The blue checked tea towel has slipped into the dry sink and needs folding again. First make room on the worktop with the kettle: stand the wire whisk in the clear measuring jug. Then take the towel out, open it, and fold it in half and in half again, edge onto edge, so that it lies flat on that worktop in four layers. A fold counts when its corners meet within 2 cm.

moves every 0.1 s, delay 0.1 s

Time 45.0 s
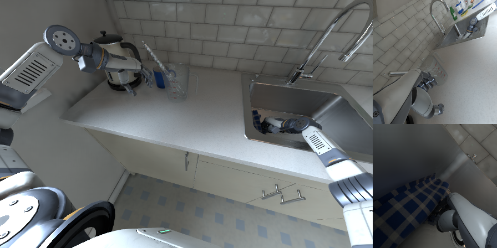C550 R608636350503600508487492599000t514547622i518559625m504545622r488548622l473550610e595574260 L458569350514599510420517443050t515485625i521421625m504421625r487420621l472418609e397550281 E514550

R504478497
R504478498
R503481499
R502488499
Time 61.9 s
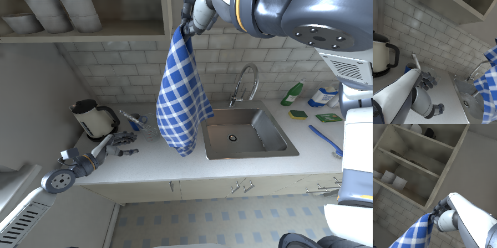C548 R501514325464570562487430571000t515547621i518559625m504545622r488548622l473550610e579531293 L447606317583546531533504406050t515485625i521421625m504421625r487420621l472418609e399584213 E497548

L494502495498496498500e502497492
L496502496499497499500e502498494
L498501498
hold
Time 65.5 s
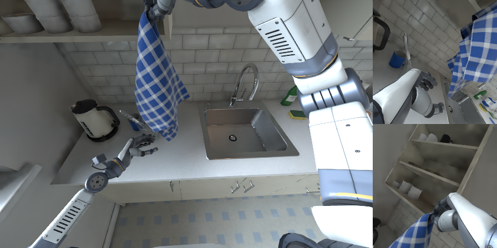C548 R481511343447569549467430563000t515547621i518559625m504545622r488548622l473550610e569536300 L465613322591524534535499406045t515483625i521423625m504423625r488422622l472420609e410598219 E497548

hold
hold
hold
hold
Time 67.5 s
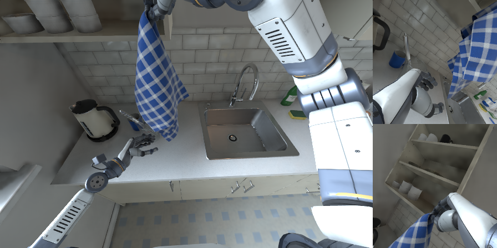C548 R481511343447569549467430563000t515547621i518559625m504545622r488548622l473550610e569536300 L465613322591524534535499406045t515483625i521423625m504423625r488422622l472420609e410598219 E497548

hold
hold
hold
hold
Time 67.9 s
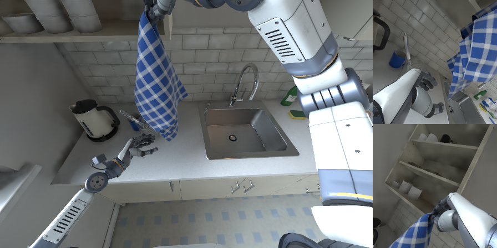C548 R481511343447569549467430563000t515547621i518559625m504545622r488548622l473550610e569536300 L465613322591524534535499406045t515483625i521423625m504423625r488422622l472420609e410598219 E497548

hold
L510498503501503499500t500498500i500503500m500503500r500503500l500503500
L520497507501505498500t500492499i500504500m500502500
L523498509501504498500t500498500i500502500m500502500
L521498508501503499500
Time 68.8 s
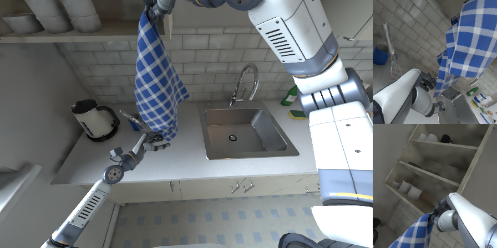C548 R481511343447569549467430563000t515547621i518559625m504545622r488548622l473550610e569536299 L479612327594520528528500404040t515480625i521426625m504425625r488425622l472423609e417605227 E497548

L508499503
L502499501
L500500500
hold
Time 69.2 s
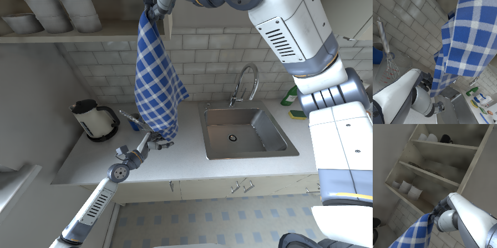C548 R481511343447569549467430563000t515547621i518559625m504545622r488548622l473550610e569536299 L481611327594521528528500404040t515480625i521426625m504425625r488425622l472423609e420606228 E497548

hold
L500500500500501500500
hold
Lt500498500i500502500m500503500r500502500l500502500
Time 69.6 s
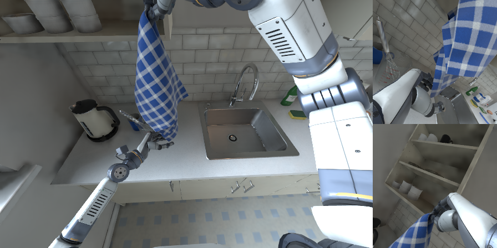C548 R481511343447569549467430563000t515547621i518559625m504545622r488548622l473550610e569536299 L481612327594521527527500404040t515480625i521426625m504425625r488425622l472423609e419606228 E497548

L498499499t500495500i500505500m500505500r500505500l500505500
L497498499t500498500i500501500m500501500r500506500l500506500
L497499499t501486497i500507499m500504499r500506500l500506500
Lt500495500i500505500m500505500r500505500l500505500
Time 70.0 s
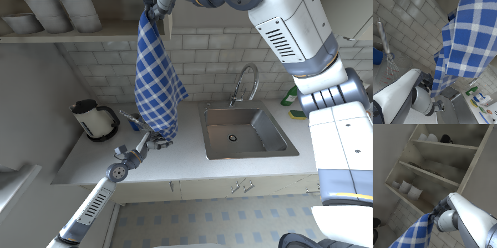C548 R481511343447569549467430563000t515547621i518559625m504545622r488548622l473550610e569536300 L480611327594521527527500404034t515477625i521428625m504428625r488430622l472428609e418606228 E497548

Lm500505500r500505500l500505500
Lt500500501i500503500m500504500r500505500l501505500
Lt500497500i500505500m500505500r500505500l501506500
Lt500496500m500505500r500505500l500505500
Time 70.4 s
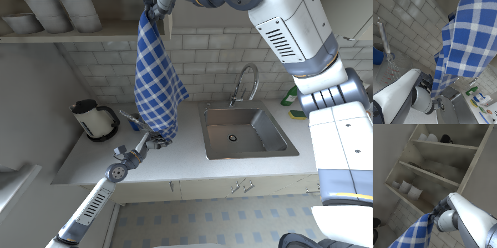C548 R481511343447569549467430563000t515547621i518559625m504545622r488548622l473550610e569536299 L480611327594521527527500404022t515472624i521434625m504434625r488436622l472434609e418605228 E497548

Lt500496500i500504500m500505500r500505500l500505500
Lt500496500i500505500m500505500r500505500l500505500
Lt500496500i500505500m500505500r500505500l500505500
Lt500496500i500505500m500505500r500505500l500505500
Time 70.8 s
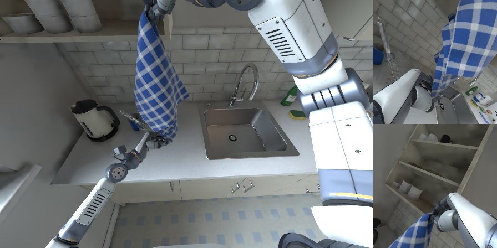C548 R481511343447569549467430563000t515547621i518559625m504545622r488548622l473550610e569536299 L480611327594521527527500404011t515467624i521440625m504440625r488442622l472441609e418605228 E497548

Lt500496500i500505500m500505500r500505500l500505500
Lt500496500i500505500m500505500r500504500l500504500
Lt500495500i500505500m500505500r500505500l500506500
Lt499495500i500506500m500505500r500505500
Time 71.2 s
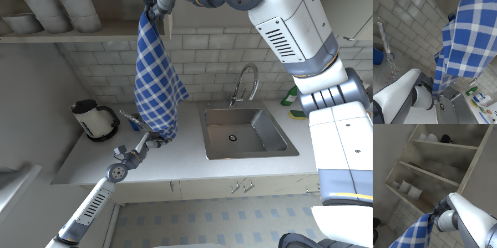C548 R481511343447569549467430563000t515547621i518559625m504545622r488548622l473550610e569536299 L480611327594521527527500404001t516462624i521446626m504446625r487448622l472447609e418605228 E497548

Lt500495500i500506499m500505500
Lt500493500m500505500r500503500
Lt500492499i500506498
Lt501486495i499508497m500504498
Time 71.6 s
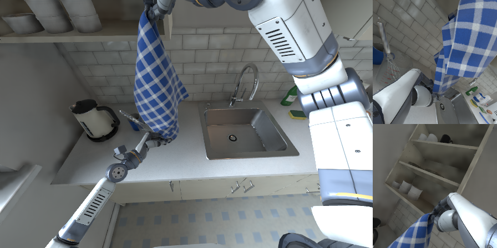C548 R481511343447569549467430563000t515547621i518559625m504545622r488548622l473550610e569536299 L480611327594521527527500404000t515461626i522448626m504451626r487453622l472451609e418605228 E497548

Lt503469486i497519492m501509495
Lt506454475i496526487m502513492
Lt507454474i496527486m502513492
hold
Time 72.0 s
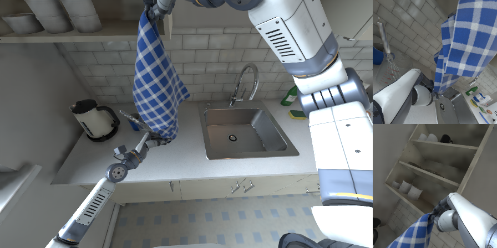C548 R481511343447569549467430563000t515547621i518559625m504545622r488548622l473550610e569536299 L480611327594521527527500404000t514456625i522450626m503453625r487453622l472451609e418605228 E497548

hold
hold
hold
hold
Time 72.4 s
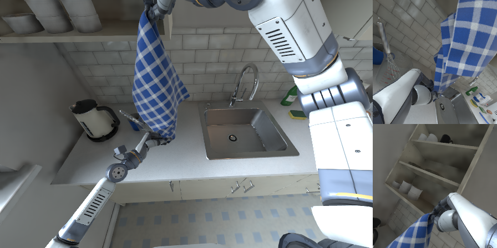C548 R481511343447569549467430563000t515547621i518559625m504545622r488548622l473550610e569536299 L480611327594521527527500404000t514455625i522449626m503453625r487453622l472451609e418605228 E497548

Lt507457474
hold
hold
hold
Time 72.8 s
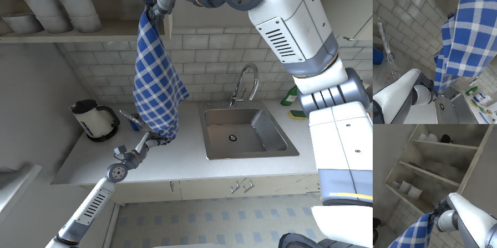C548 R481511343447569549467430563000t515547621i518559625m504545622r488548622l473550610e569536299 L480611327594521527527500404000t514455625i522449626m503453625r487453622l472451609e418605228 E497548

hold
hold
hold
hold
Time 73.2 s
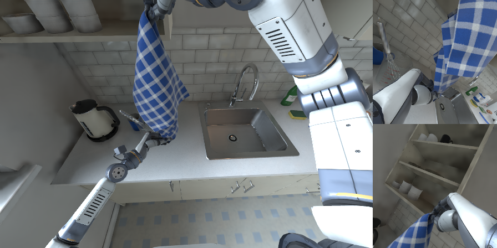C548 R481511343447569549467430563000t515547621i518559625m504545622r488548622l473550610e569536299 L480611327594521527527500404000t514455625i522449626m503453625r487453622l472451609e418605228 E497548

hold
hold
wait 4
R500498500e501495499 L500498500
R500492500e501489499 L500492500e501493499
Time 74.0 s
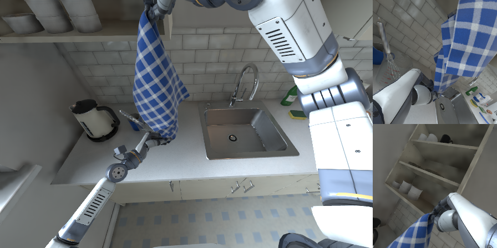C548 R481511343447569549467430563000t515547621i518559625m504545622r488548622l473550610e569536299 L480611327594521527527500404000t514455625i522449626m503453625r487453622l472451609e418605228 E497548

R500484500e500483500 L500484500e501485499
R500477500e499478500 L500478500e501480499
R500473500e498475500 L500473500e502480499
R500475500e499477500 L500475500e501480499
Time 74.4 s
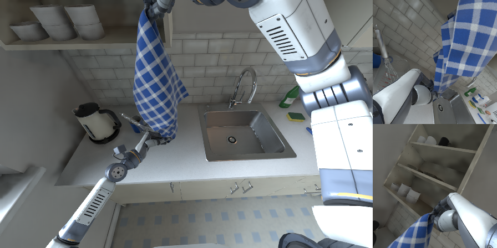C548 R481510343447569549467430563000t515547621i518559625m504545622r488548622l473550610e569536299 L480610327594521527527500404000t514455625i522449626m503453625r487453622l472451609e418607228 E497548

R500478500e500479500 L500479500e500480500
R500481500e500481500 L500481500e500481500
R501480500e500480500 L500480500e500480500
R500481500e500481500 L500481500e500480500
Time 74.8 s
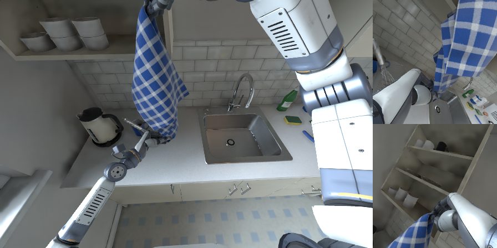C548 R481509343447569549467430563000t515547621i518559625m504545622r488548622l473550610e568535299 L480609327594521527527500404000t514455625i522449626m503453625r487453622l472451609e419607228 E497548

R500481500e500481500 L500481500e500480500
R500483500e501482500 L500483500e500480500
R500487500e502485500 L500488500e498480500
Le498489500
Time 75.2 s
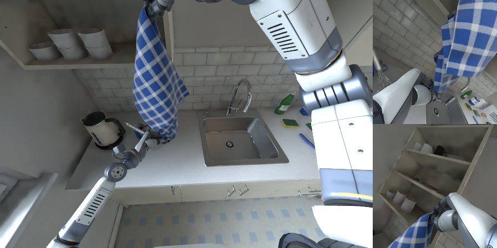C548 R481510343447569549467430563000t515547621i518559625m504545622r488548622l473550610e569536299 L480610327594520527527500404000t514455625i522449626m503453625r487453622l472451609e419607228 E497548

L500499500
hold
L500499500
R500499499
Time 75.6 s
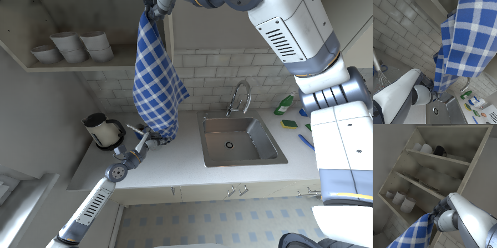C548 R481511343447569549467430563000t515547621i518559625m504545622r488548622l473550610e569536299 L480611327594521527527500404000t514455625i522449626m503453625r487453622l472451609e418605228 E497548

hold
hold
hold
hold
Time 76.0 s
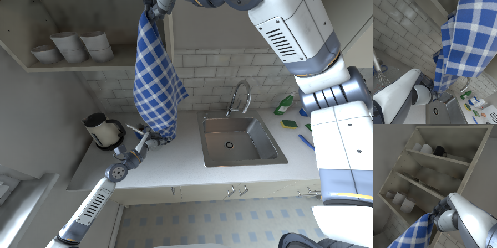C548 R481511343447569549467430563000t515547621i518559625m504545622r488548622l473550610e569536299 L480611327594521527527500404000t514455625i522449626m503453625r487453622l472451609e418605228 E497548

hold
hold
R508507501498500501500 L500492502501500502500
R518515502495499502500 L500484504503500504500
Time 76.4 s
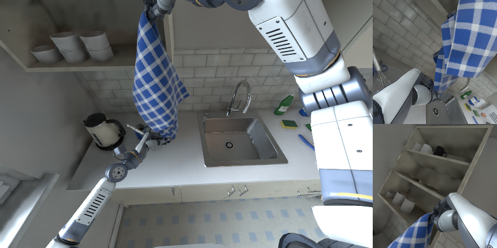C548 R481511343447569549467430564000t515547621i518559625m504545622r488548622l473550610e569536299 L480611327594521527527501404000t514455625i522449626m503453625r487453622l472451609e418605228 E497548

R528523504491498504500 L501475505504500506500
R534530505489498505500 L502468507505500507500
R538534505489498505500 L501465508506499508500
R538534505488498504500 L500464508507499508500
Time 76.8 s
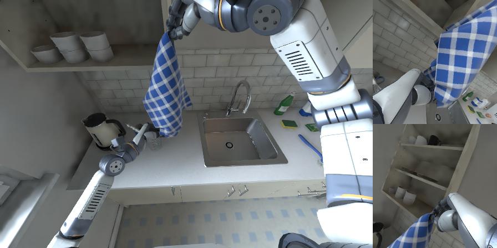C548 R494523344442572538470437572000t515547621i518559625m504545622r488548622l473550610e579544295 L480599330592528529527510404000t514455625i522449626m503453625r487453622l472451609e421607231 E497548

R539534505488498504500 L500463508507500509500
R539535504488498505500 L502463508506501509500
R538536504487498505500 L503463508506500508500
R537537503487498505500 L505462506507500508500
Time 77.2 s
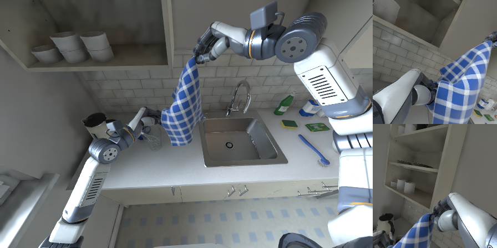C548 R511538345435573523472449581000t515547621i518559625m504545622r488548622l473550610e593555284 L481583334587537532525523406000t514455625i522449626m503453625r487453622l472451609e422607240 E497548

R536537501487498506500e520509472 L508462504507500508500
R535539500486498506500 L510459504506500508500
R534541498486498505500 L512458503506500508500
R531541497486498506500 L514458502507500508500
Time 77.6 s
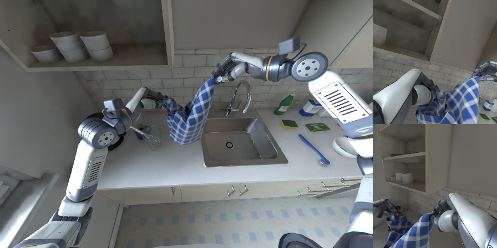C548 R526555345428570507473464589000t515548621i518559625m504545622r488548622l473550610e602560272 L484566336582544536521535409000t514454624i522449626m503453625r487453622l472451609e423604255 E497548

R530542495486498506500 L517458500507500508500
R499498500501500500500 L500501500500500500500
hold
L498500500
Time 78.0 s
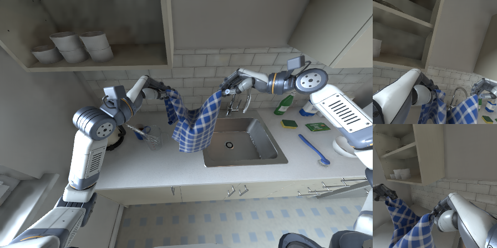C548 R531561344425566501474469591000t515548621i518559625m504545622r488548622l473550610e604563266 L486559336580546538519540410000t514454624i522449626m503453625r487453622l472451609e424601264 E497548

hold
hold
hold
hold
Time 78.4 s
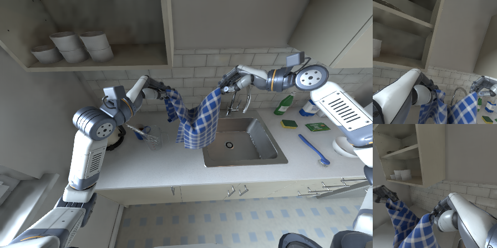C548 R531561344426567501474469591000t515548621i518559625m504545622r488548622l473550610e604562267 L486560336580546538520540410000t513454624i522449626m503452625r487453622l472451609e424601263 E497548

hold
hold
hold
L500500500
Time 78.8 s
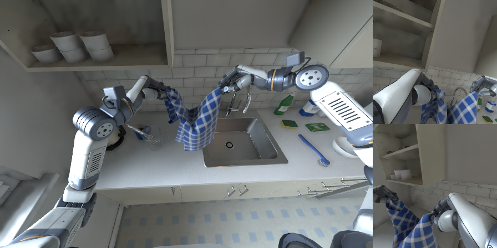C548 R531561344426567501474469591000t515548621i518559625m504545622r488548622l473550610e604562267 L486560336580546538520540410000t514454624i522449626m503453625r487453622l472451609e424601263 E497548

hold
hold
hold
hold
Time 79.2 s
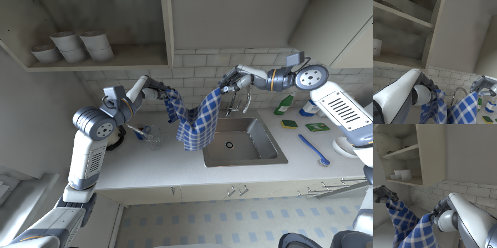C548 R531561344426567501474469591000t515548621i518559625m504545622r488548622l473550610e604562267 L486560336580546538520540410000t514454624i522449626m503452625r487453622l472451609e424601263 E497548

hold
hold
hold
hold
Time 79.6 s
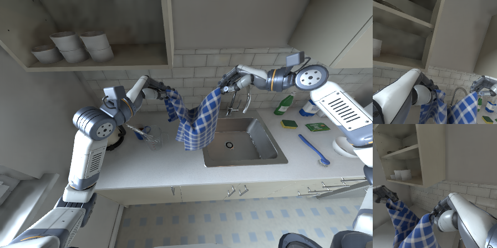C548 R531561344426567501474469591000t515548621i518559625m504545622r488548622l473550610e604562267 L486560336580546538520540410000t514454624i522449626m503453625r487453622l472451609e424601263 E497548

hold
hold
hold
hold
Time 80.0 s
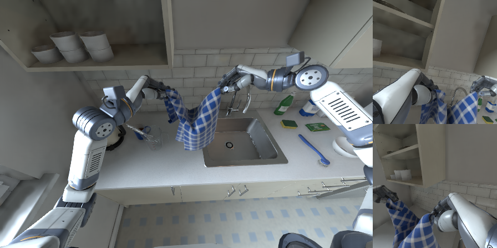C548 R531561344426567501474469591000t515548621i518559625m504545622r488548622l473550610e604562267 L486560336580546538520540410000t514454624i522449626m503452625r487453622l472451609e424601263 E497548

hold
hold
hold
hold
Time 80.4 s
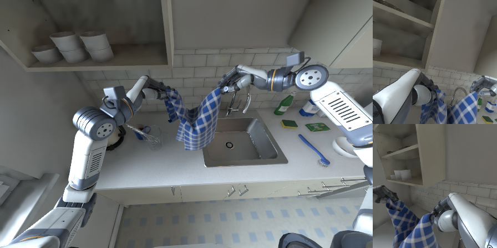C548 R531561344426567501474469591000t515548621i518559625m504545622r488548622l473550610e604562267 L486560336580546538520540410000t514454624i522449626m503452626r487453622l472451609e424601263 E497548

hold
hold
hold
hold
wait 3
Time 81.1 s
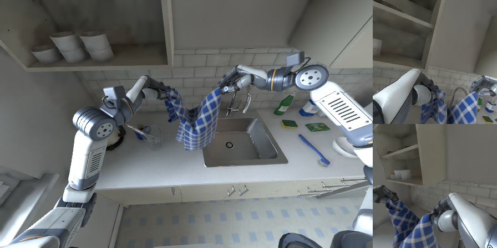C548 R531561344426567501474469591000t515548621i518559625m504545622r488548622l473550610e604562267 L486560336580546538520540410000t514454624i522449626m503452626r487453622l472451609e424601263 E497548

hold
hold
hold
hold
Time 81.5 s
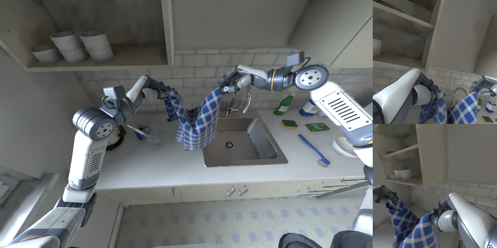C548 R531561344426567501474469591000t515548621i518559625m504545622r488548622l473550610e604562267 L486560336580546538520540410000t513454624i522449626m503452626r487453622l472451609e424601263 E497548

hold
hold
hold
hold
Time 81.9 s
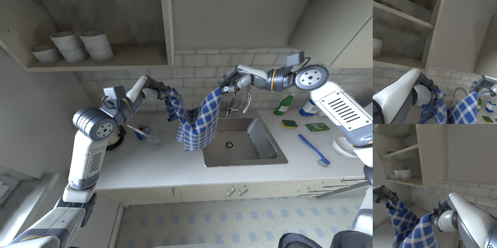C548 R531561344426567501474469591000t515548621i518559625m504545622r488548622l473550610e604562267 L486560336580546538520540410000t513454624i522449626m503452626r487453622l472451609e424601263 E497548

hold
hold
hold
hold
hold
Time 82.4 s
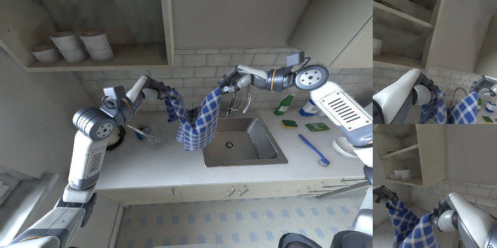C548 R531561344426567501474469591000t515548621i518559625m504545622r488548622l473550610e604562267 L486560336580546538520540410000t514454624i522449626m503452626r487453622l472451609e424601263 E497548

hold
hold
hold
hold
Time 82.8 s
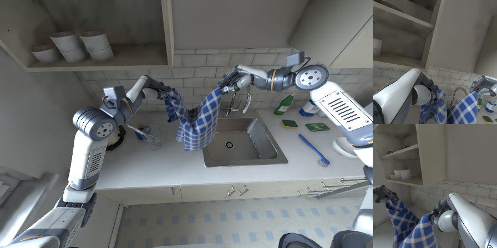C548 R531561344426567501474469591000t515548621i518559625m504545622r488548622l473550610e604562267 L486560336580546538520540410000t514454624i522449626m503452626r487453622l472451609e424601263 E497548

hold
hold
hold
hold
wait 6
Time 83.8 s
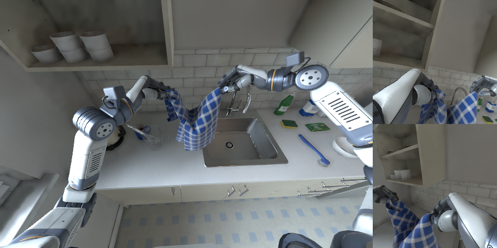C548 R531561344426567501474469591000t515548621i518559625m504545622r488548622l473550610e604562267 L486560336580546538520540410000t513454624i522449626m503452626r487453622l472451609e424601263 E497548

hold
hold
hold
hold
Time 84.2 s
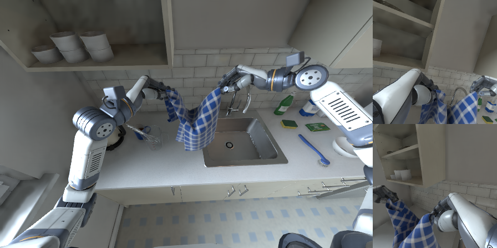C548 R531561344426567501474469591000t515548621i518559625m504545622r488548622l473550610e604562267 L486560336580546538520540410000t513454624i522449626m503452626r487453622l472451609e424601263 E497548

hold
hold
hold
hold
